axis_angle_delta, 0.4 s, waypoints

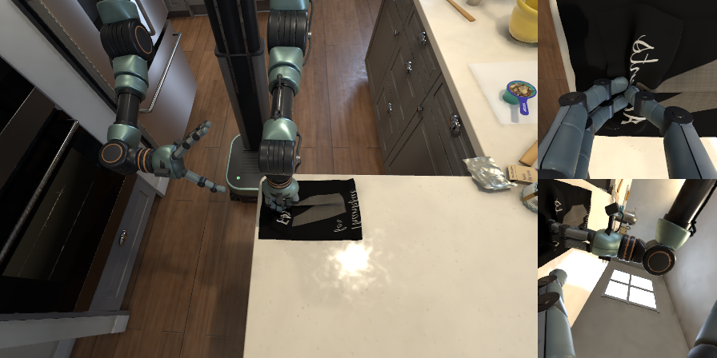R 575 59 1112, 3 100 -8, -33 9 94, 126, tips 0 -78 144, 12 104 128, -12 103 128. L 600 207 940, 3 0 -100, 0 100 0, 0, tips 0 5 146, 12 -7 147, -12 -6 148. Camera 859 242 1586, -47 -11 -88, -6 99 -9

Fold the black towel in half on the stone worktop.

right position: 0.0 0.0 0.0; rotation: 0.08 0.99 0.11 0.2; thumb: 0.0 0.0 0.1; index: 0.0 0.0 0.0; middle: 0.0 0.0 0.0
left position: 0.1 -1.2 -0.6; rotation: -0.94 -0.33 0.02 0.6; gripper: 3.4; thumb: 0.0 2.3 -0.1; index: 0.0 -2.1 0.0; middle: 0.0 -2.2 -0.1
